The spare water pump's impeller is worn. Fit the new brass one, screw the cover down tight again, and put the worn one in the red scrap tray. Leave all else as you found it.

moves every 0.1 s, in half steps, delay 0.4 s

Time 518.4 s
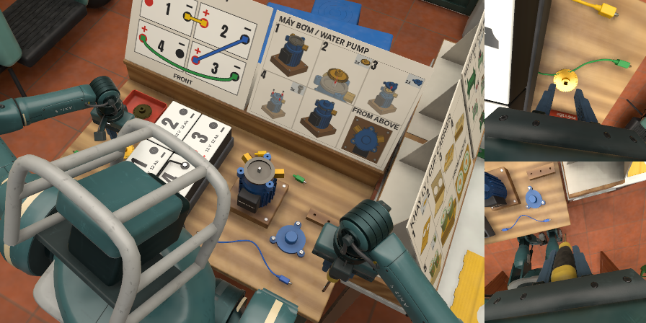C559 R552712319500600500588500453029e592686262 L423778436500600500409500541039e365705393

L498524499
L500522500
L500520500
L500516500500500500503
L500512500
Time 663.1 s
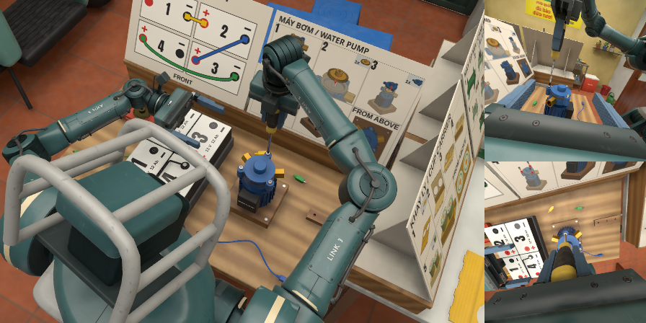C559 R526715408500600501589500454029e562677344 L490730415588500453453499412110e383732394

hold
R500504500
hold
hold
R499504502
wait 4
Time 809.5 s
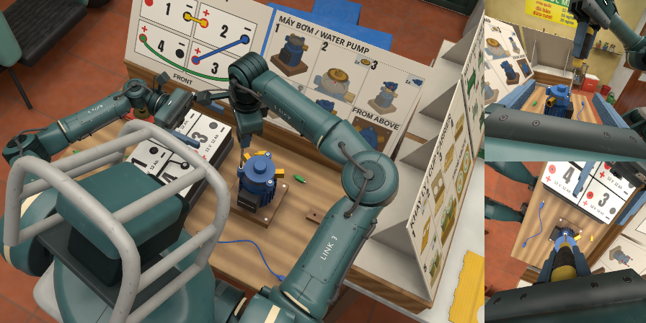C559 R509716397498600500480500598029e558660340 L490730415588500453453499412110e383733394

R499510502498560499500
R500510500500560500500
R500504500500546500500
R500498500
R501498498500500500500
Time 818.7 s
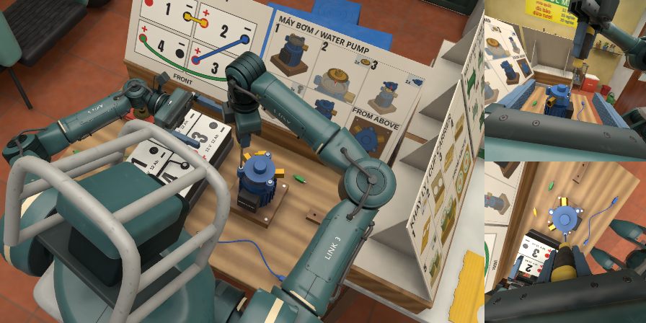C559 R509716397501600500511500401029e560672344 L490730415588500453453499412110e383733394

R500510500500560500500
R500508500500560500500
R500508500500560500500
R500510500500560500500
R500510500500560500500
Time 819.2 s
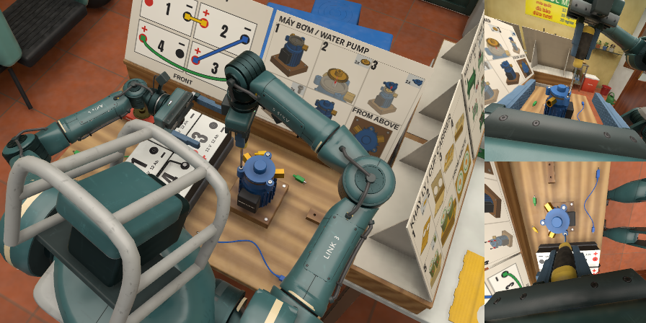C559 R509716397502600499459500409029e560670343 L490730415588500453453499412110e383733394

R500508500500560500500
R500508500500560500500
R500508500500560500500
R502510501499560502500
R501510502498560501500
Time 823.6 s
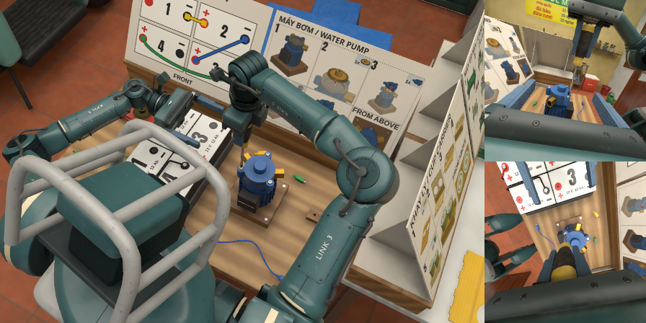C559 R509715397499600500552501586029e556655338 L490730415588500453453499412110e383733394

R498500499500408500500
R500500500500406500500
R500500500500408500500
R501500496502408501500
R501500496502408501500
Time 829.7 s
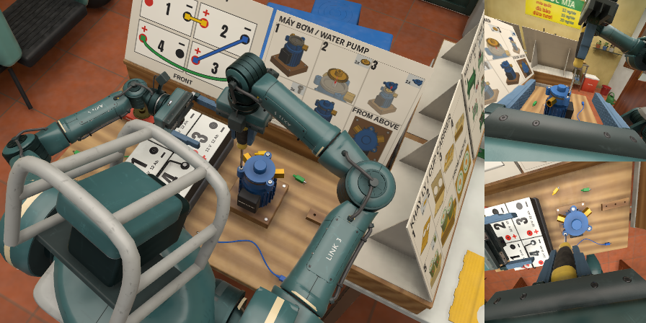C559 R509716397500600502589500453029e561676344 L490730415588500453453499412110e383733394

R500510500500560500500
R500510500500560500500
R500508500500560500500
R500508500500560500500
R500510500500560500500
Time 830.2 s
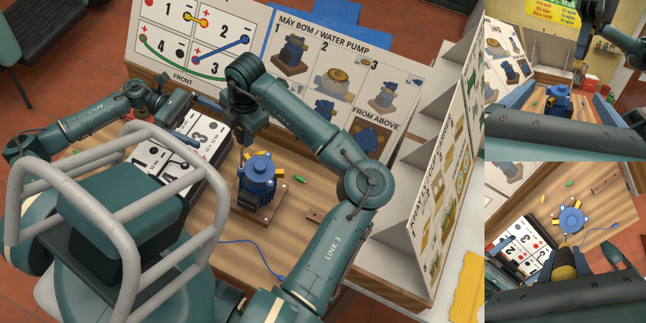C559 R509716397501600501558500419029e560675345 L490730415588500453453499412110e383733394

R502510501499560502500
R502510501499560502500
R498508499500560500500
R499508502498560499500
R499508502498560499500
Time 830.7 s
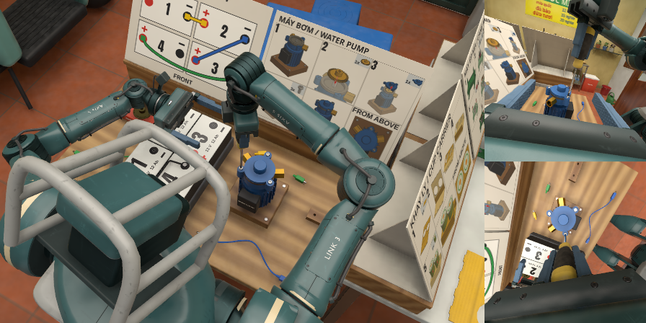C559 R509716397502600500502500400029e560673344 L490730415588500453453499412110e383733394

R500510500500560500500
R500510500500560500500
R500510500500560500500
R500508500500558500500
R500508500500560500500
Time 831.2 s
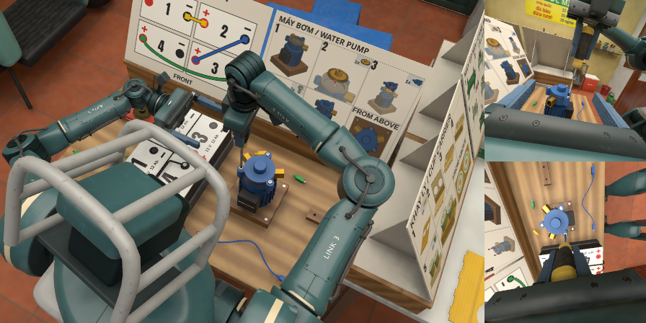C559 R509716397502600499455500411029e560672344 L490730415588500453453499412110e383733394

R500510500500560500500
R500510500500560500500
R500510500500560500500
R500508500500560500500
R500508500500560500500
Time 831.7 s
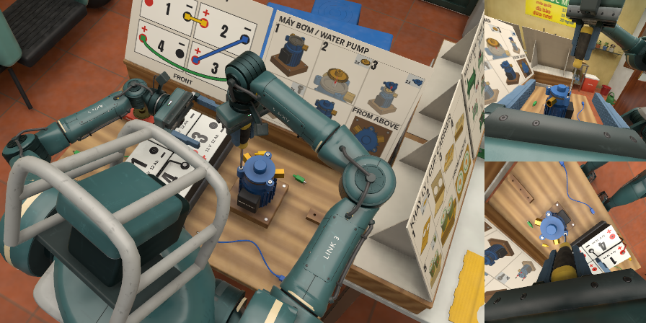C559 R509716397501600499415500447029e560670343 L490730415588500453453499412110e383733394

R502510501499560502500
R502510501499560502500
R499510502498560499500
R499510502498560499500
R500508500500560500500
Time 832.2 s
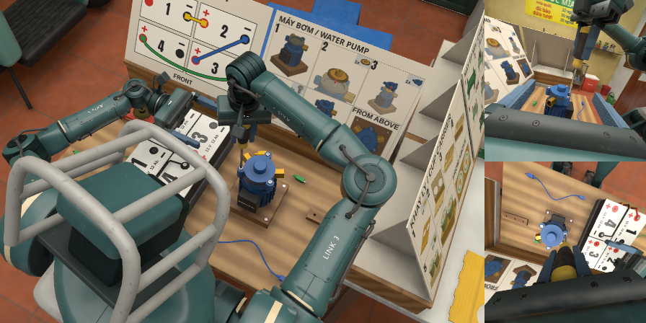C559 R509716397500600499400500499029e559668343 L490730415588500453453499412110e383733394

R500510500500560500500
R500510500500560500500
R500508500500558500500
R500510500500560500500
R499510502498560499500
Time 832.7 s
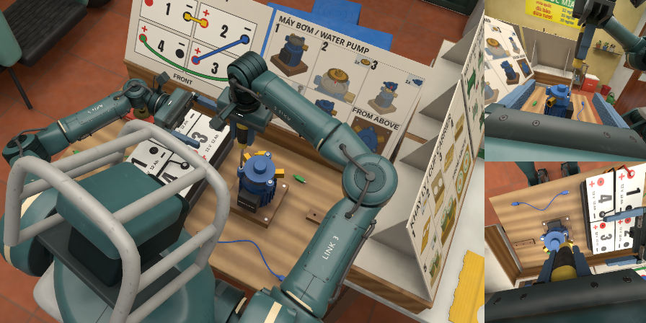C559 R509716397499600499414500551029e559666342 L490730415588500453453499412110e383733394

R499510502498560499500
R500508500500560500500
R500510500500560500500
R500510500500560500500
R500510500500560500500
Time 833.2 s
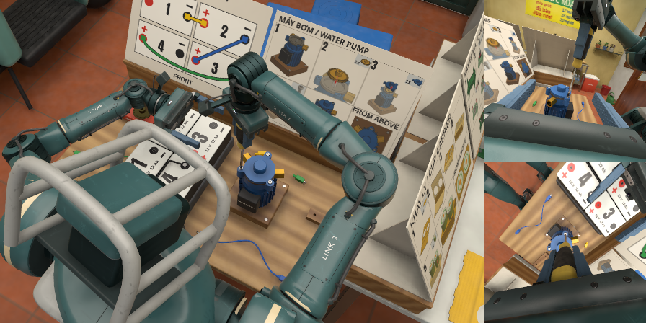C559 R509716397499600499457500590029e558663341 L490730415588500453453499412110e383733394

R500510500500560500500
R502510501499560502500
R501510502498560501500
R499510502498560499500
R501504498500546500500
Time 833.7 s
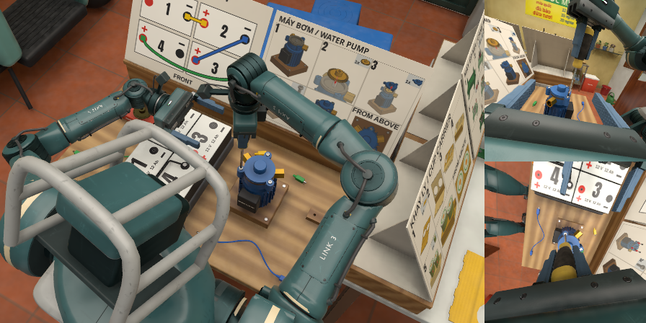C559 R509716397499600501504500600029e558660340 L490730415588500453453499412110e383733394

R501498498500520500500
R501498498500500500500
R500498500498492499500
R499498502498492499500
R500496500
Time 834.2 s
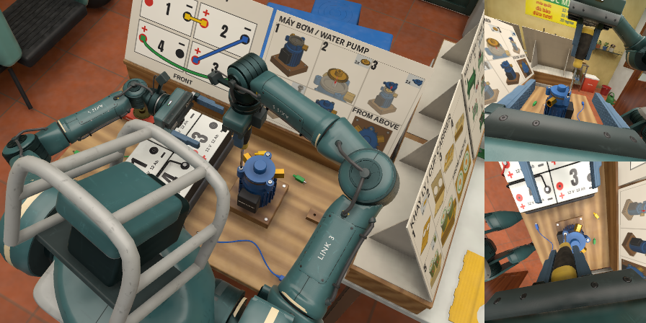C559 R509716397498600501549500587029e557657338 L490730415588500453453499412110e383733394

R500496500
R500494500
hold
hold
hold
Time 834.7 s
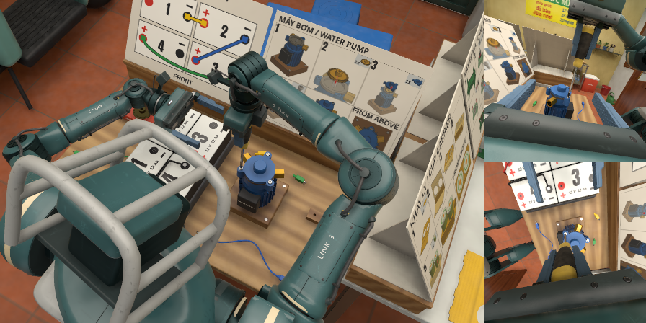C559 R509716397499600500545501589029e557657339 L490730415588500453453499412110e383733394

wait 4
R501500498502482501500
R501498498502448501500
R500500500500420500500
R502500501500410500500
R500500500500408500500
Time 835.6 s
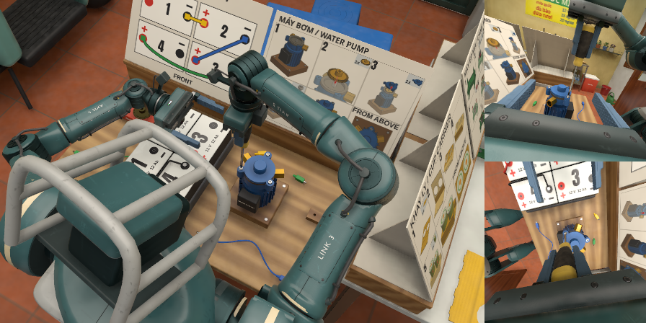C559 R509715397498600500541500591029e557657339 L490730415588500453453499412110e383733394

R500500500500408500500
R500500500500408500500
R500500500500408500500
R500498500500408500500
R500500500500406500500
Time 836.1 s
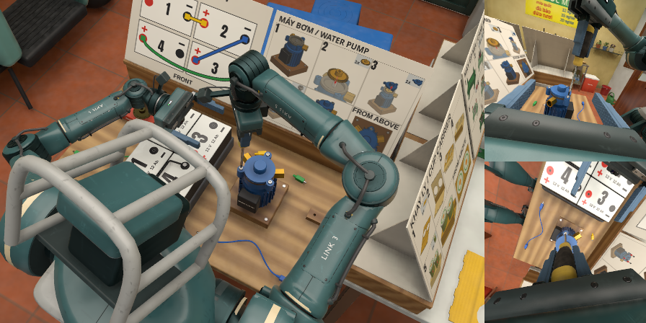C559 R509715397498600499471500596029e559662340 L490730415588500453453499412110e383733394

R501500498502406501500
R498500499500408500500
R500500500500408500500
R500500500500408500500
R500500500500408500500
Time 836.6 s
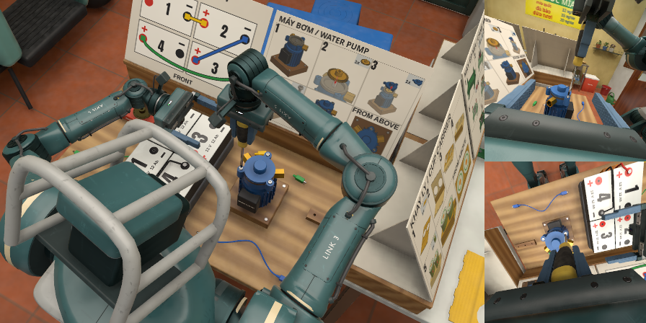C559 R509715397499600498409500541029e559666342 L490730415588500453453499412110e383733394

R500500500500408500500
R500500500500408500500
R500498500500408500500
R500500500500406500500
R498500499500408500500e502506501
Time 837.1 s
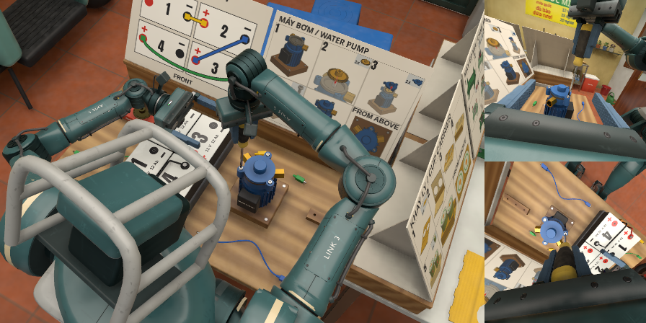C559 R509715397501600498409500459029e560671343 L490730415588500453453499412110e383733394

R501500498500408500500
R500500500500408500500
R500500500500406500500
R500500500500406500500
R500500500500408500500
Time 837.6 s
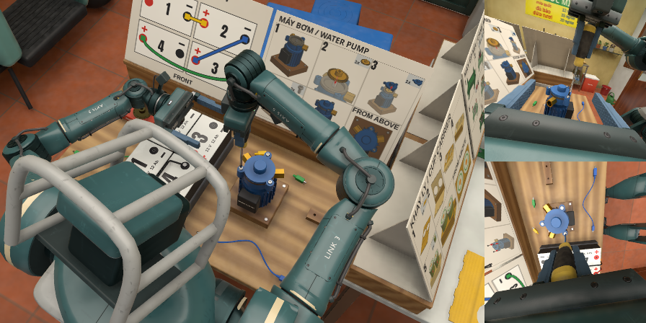C559 R509715397502600500471500404029e560673344 L490730415588500453453499412110e383733394

R500500500500408500500e501498498
R499500502498408499500e502484494
R500498500500408500500
R500498500500424500500
R501502498500460500500
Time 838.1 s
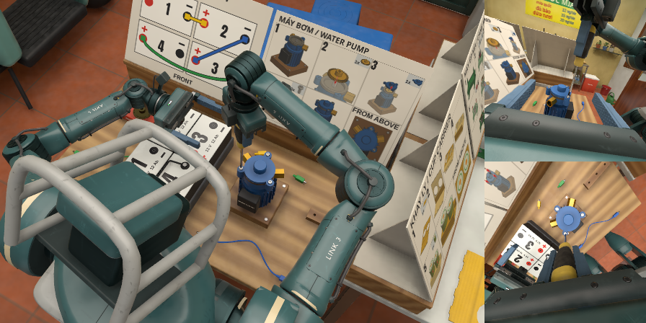C559 R509715397501600501554500416029e560676345 L490730415588500453453499412110e383733394

hold
R500498500
R500498500500500500500
hold
R500500500
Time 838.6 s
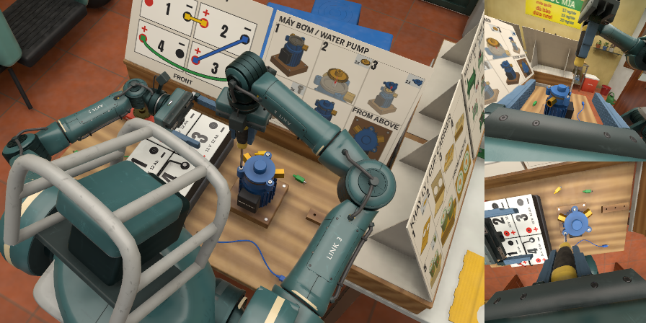C559 R509715397501600502592500461029e561675344 L490730415588500453453499412110e383732394

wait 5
R499498502
hold
hold
R500500500
hold
hold
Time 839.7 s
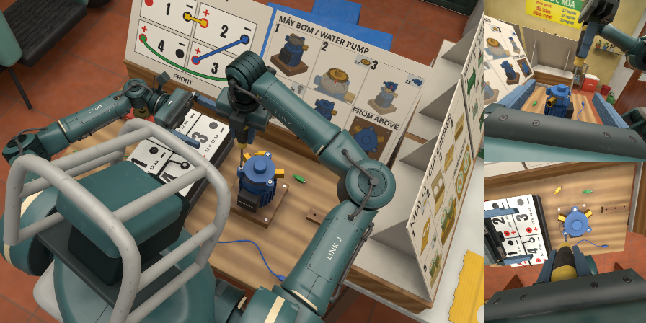C559 R509715397501600501592500461029e561675345 L490730415588500453453499412110e383732394

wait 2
R500502500
R500506500
R500506500
R500506500
R501506498
R501506498
R500508500
R500506500
hold
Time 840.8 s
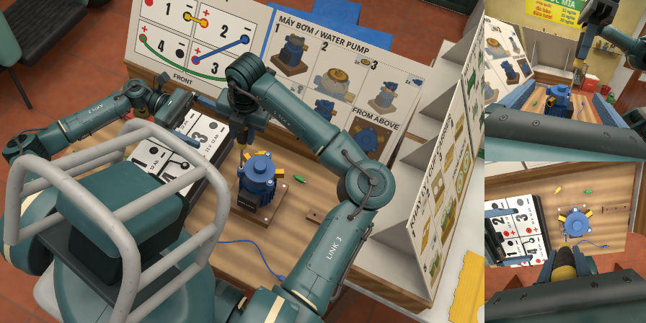C559 R509716397501600502592500461029e561676345 L490730415588500453453499412110e383732394

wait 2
R500508500
R500512500
R500516500
R500516500
R502518501498510501500
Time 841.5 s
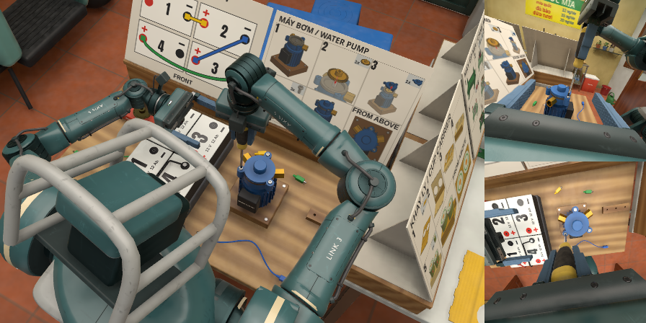C559 R509716397501600502592500461029e561676344 L490730415588500453453499412110e383732394

R502520501498532501500
R500520500498552499500
R500520500498560499500
R500518500498560499500
R502520501498560501500
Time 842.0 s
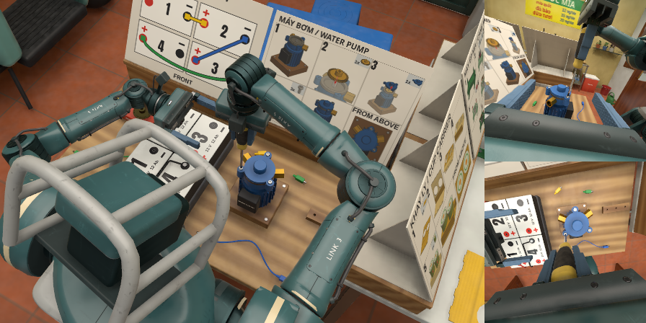C559 R509716397501600502591500458029e561676344 L490730415588500453453499412110e383732394

R502520501498560501500
R502518501498560501500
R500518500498560499500
R500518500498560499500
R499520502498558499500
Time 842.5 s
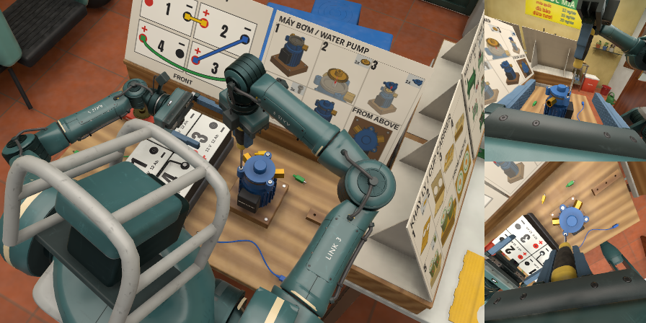C559 R509716397501600502559501419029e561675344 L490730415588500453453499412110e383732394

R499520502498560499500
R501520498500560500500
R502520499499560502500
R502518499499558502500
R498520501498560499500
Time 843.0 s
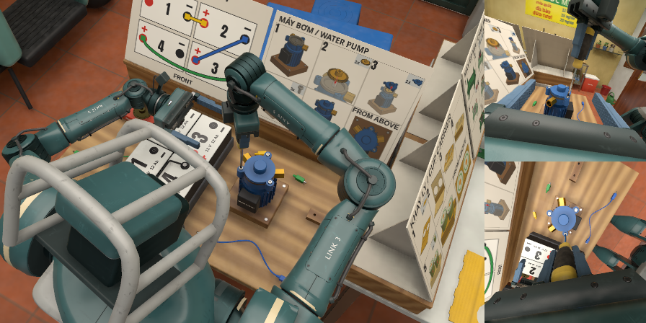C559 R509716397502600501509500400029e560673344 L490730415588500453453499412110e383732394

R498520501498560499500
R501520502498560501500
R502520499499560502500
R502518499499560502500
R499520502498560499500
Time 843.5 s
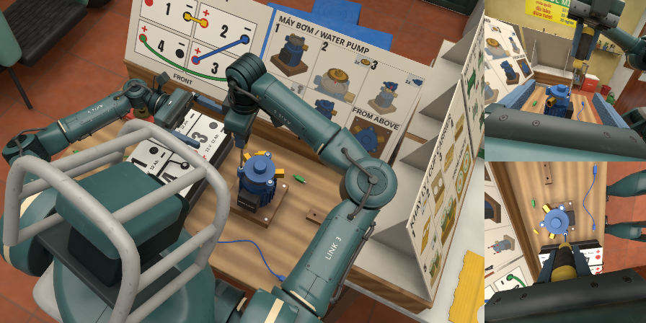C559 R509716397502600500451501413029e560671344 L490730415588500453453499412110e383732394

R498520501498560499500
R499520502498560499500
R502518499499558502500
R502520499499560502500
R499520502498560499500
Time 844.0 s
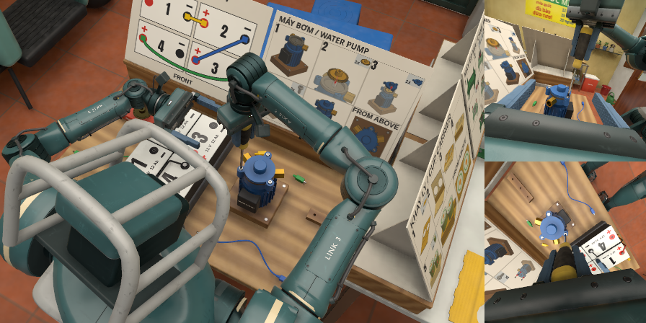C559 R509716397501600499413500451029e560670343 L490730415588500453453499412110e383732394

R500520500498560499500
R500520500498558499500
R499520502498560499500
R499520502498560499500
R499520502498560499500
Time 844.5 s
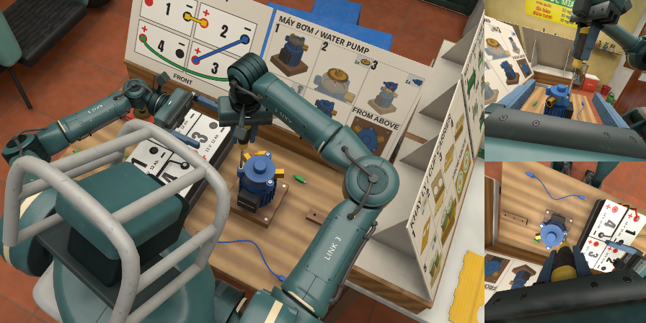C559 R509716397500600499400500497029e560668342 L490730415588500453453499412110e383732394

R502520499499560502500
R502520499499560502500
R499520502498560499500
R499520504496560499500
R500520500498560499500
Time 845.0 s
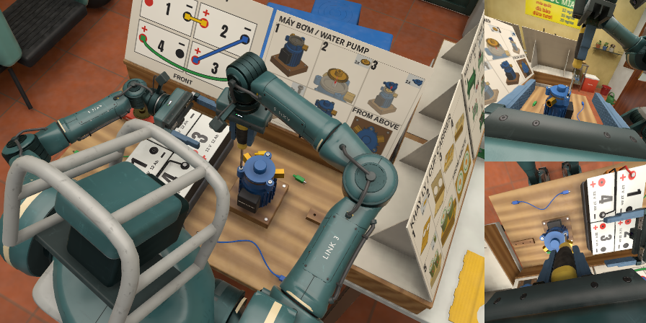C559 R509716397500600499416500554029e560666342 L490730415588500453453499412110e383732394

R501520498500558500500
R501520498500560500500
R500520500498560499500
R502520501498560501500
R502520501498560501500
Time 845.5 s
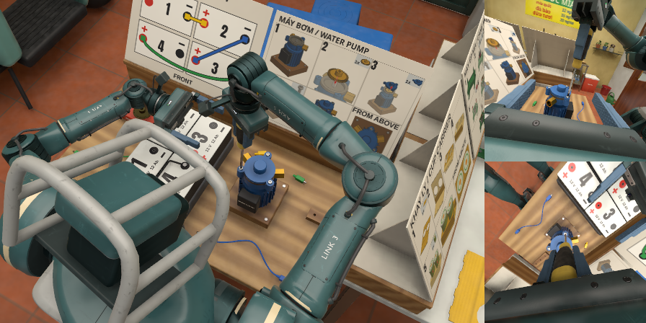C559 R509717397499600500451500587029e559663341 L490730415588500453453499412110e383732394

R500520500498560499500
R500520500498558499500
R500520500498558499500
R502516501498548501500
R500504500498520499500
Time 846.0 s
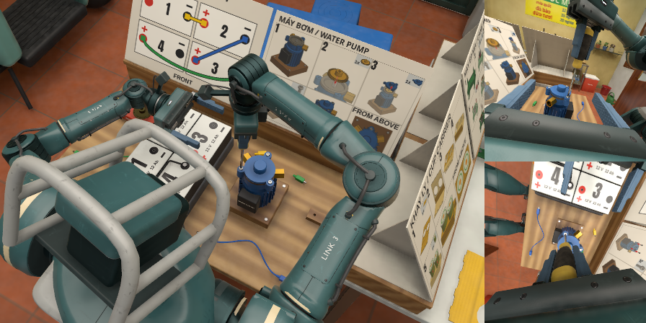C559 R509717397498600501509499600029e558660339 L490730415588500453453499412110e383732394

R500498500498500499500
R500498500498492499500
R500496500498492499500
R500494500
R500494500
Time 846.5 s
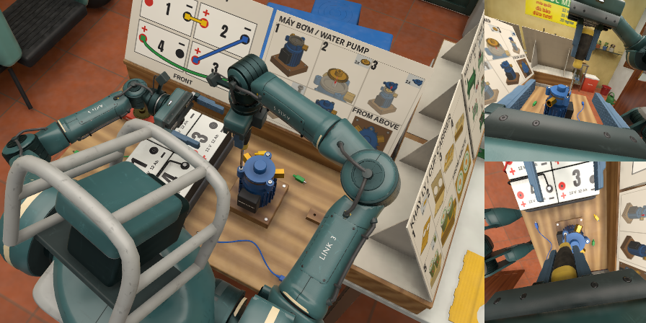C559 R509717397499600501543499590029e558658339 L490730415588500453453499412110e383733394

R500496500
R498496499
hold
hold
hold
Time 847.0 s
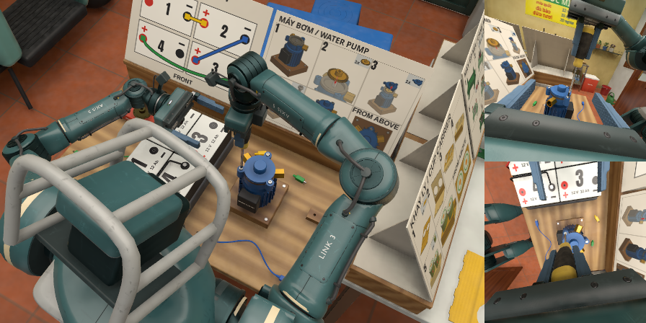C559 R509716397499600500539500592029e557658339 L490730415588500453453499412110e383732394

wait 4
R502498501499482502500
R502498501499448502500
R500500500500420500500
R501500498502410501500
R500500500500408500500
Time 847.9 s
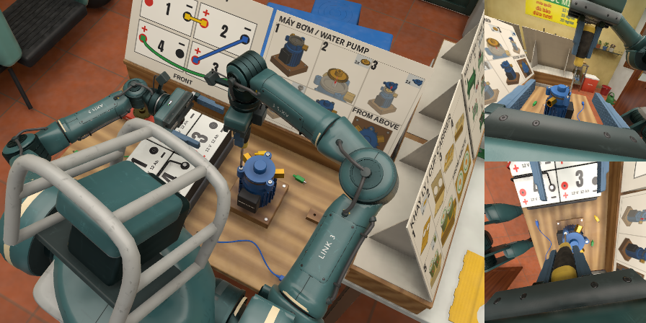C559 R509715397499600500538500593029e557658339 L490730415588500453453499412110e383732394

R500500500500408500500
R500502500500406500500
R501500498502408501500
R500500500500408500500
R500500500500408500500
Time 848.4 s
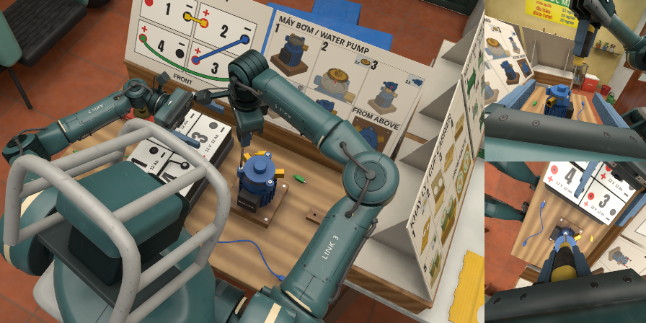C559 R509715397499600499464501593029e559662340 L490730415588500453453499412110e383732394

R500500500500408500500
R500500500500408500500
R500500500500408500500
R499500502500406500500
R500500500500406500500
